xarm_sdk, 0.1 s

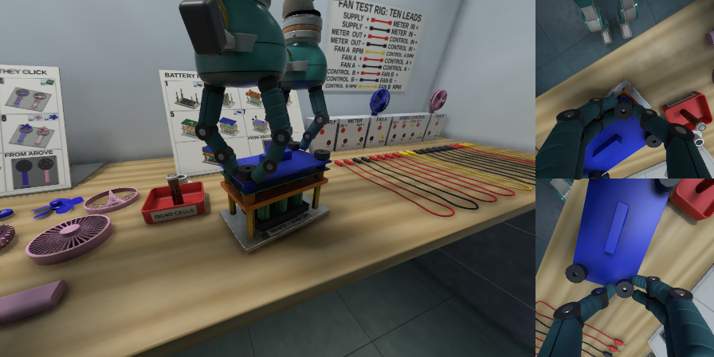R 526 -95 125, 0 0 -100, 65 76 0, 20, tips 0 -20 146, 12 17 147, -12 17 147. L 403 -5 124, 0 0 -100, 31 95 0, 19, tips 0 19 146, 12 -18 147, -12 -17 147. Head -6 25. Camera 195 -10 202, 90 -9 -42, -10 -99 0
right.set_servo_cartesian([525.6, -95.2, 124.9, -179.9, -0.2, 139.6])
right.set_gripper_position(135)
right.move_thumb(0.0, -19.9, 146.1)
right.move_index(11.5, 17.4, 146.5)
right.move_middle(-11.5, 17.1, 146.8)
left.set_servo_cartesian([403.0, -4.6, 124.1, -179.8, -0.1, 161.9])
left.set_gripper_position(127)
left.move_thumb(0.0, 18.5, 146.2)
left.move_index(11.5, -17.6, 146.6)
left.move_middle(-11.5, -17.3, 147.1)
head.move(-5.9, 25.0)

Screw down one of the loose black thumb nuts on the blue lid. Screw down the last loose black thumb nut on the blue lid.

right.set_servo_cartesian([526.5, -94.9, 124.7, -180.2, -0.4, 135.8])
right.set_gripper_position(90)
right.move_thumb(0.0, -13.5, 144.1)
right.move_index(11.5, 14.8, 145.5)
right.move_middle(-11.5, 14.1, 145.8)
left.set_servo_cartesian([403.0, -5.2, 124.0, -179.8, 0.0, 158.1])
left.set_gripper_position(23)
left.move_thumb(0.0, 12.7, 144.2)
left.move_index(11.5, -15.3, 146.5)
left.move_middle(-11.5, -13.8, 145.6)
